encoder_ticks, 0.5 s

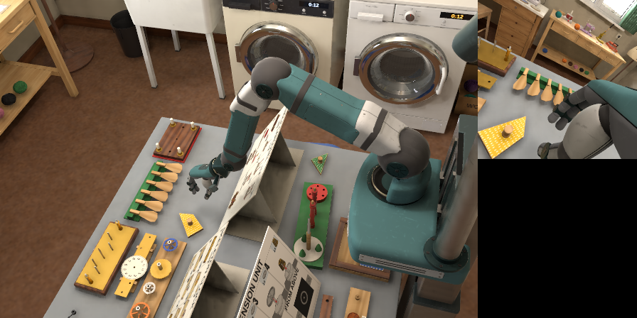R joints 8 61 103 -24 14, 638 -78 939, 10 16 -98, 95 -32 4, 30, tips 15 24 124, 23 69 125, 7 69 125. Torso joints 851. Base. Camera 107 756 2218, 27 -59 -76, -95 -30 -10
2136,2745,3214,1770,2205,30,15,24,124,23,69,125,7,69,125,851,0,0,2048

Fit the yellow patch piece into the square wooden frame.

2087,2898,3032,1795,2206,30,15,25,124,23,69,125,7,69,125,851,0,0,2048
